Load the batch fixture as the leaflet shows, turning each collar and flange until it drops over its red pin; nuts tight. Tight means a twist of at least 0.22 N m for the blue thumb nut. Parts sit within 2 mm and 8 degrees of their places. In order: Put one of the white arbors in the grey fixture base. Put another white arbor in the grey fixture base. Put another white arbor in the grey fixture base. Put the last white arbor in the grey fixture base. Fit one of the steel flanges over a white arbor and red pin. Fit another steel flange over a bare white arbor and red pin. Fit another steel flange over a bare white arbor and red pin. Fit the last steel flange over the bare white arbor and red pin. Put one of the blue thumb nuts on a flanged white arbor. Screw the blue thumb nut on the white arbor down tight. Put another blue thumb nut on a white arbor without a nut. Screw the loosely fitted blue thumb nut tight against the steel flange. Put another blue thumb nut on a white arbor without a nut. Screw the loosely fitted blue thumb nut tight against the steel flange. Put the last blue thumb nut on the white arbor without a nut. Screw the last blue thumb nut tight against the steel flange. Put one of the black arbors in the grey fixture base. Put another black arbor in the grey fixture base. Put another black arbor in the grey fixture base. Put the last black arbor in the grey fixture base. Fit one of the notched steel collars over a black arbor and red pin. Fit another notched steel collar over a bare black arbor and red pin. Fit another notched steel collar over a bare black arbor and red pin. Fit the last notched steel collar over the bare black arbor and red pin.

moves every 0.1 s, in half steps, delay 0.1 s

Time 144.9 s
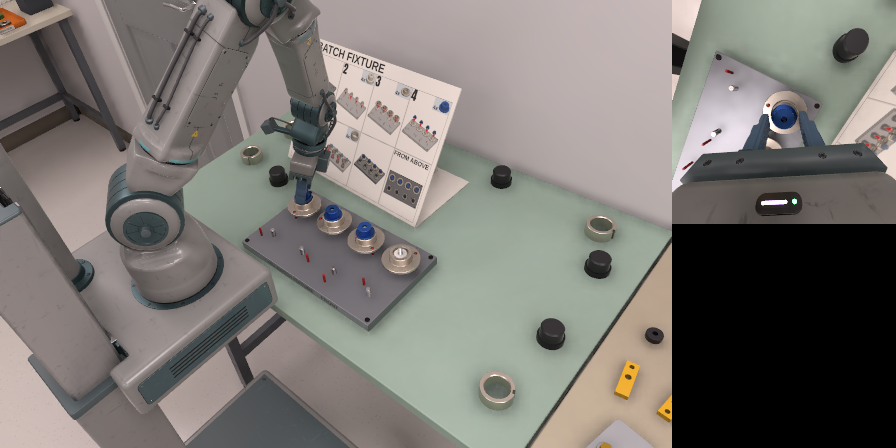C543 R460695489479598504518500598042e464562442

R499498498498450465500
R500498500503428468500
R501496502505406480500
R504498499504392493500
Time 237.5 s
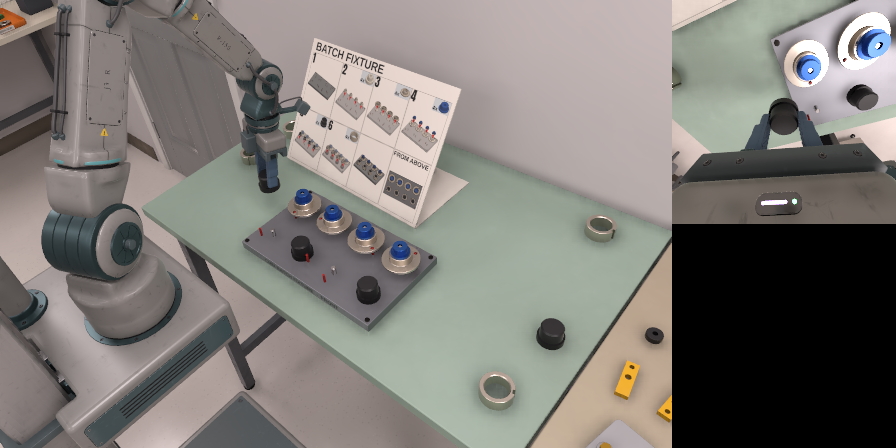C543 R443685481488599494552501415038e413555450

R505540424
R503552462
R500544487
R499522498
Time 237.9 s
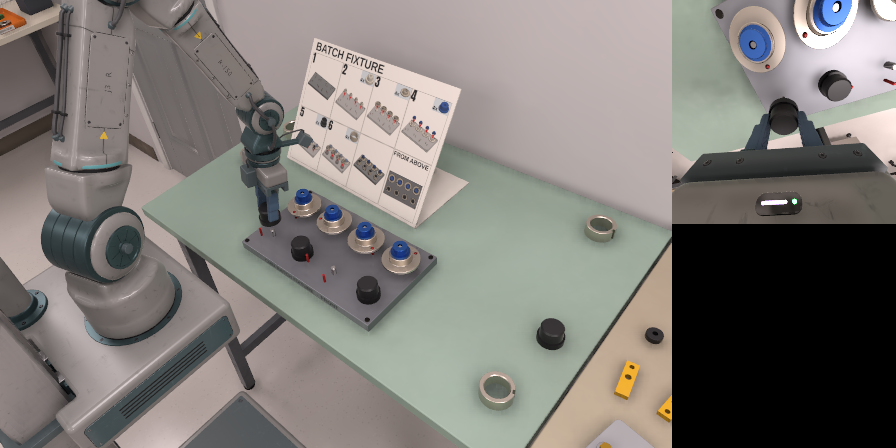C543 R443694470487599493552501415038e419558451

hold
hold
R500500500
hold
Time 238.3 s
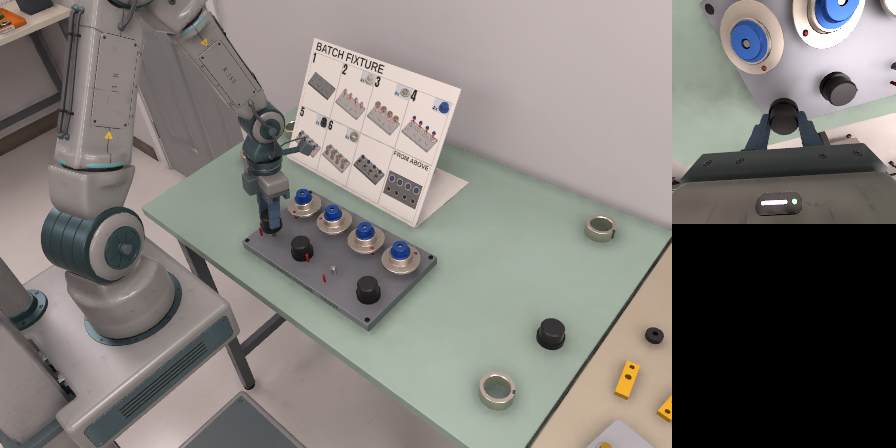C543 R443695470488599493553501415038e419558452

R498502501
R499504502
R497504503
R498508501
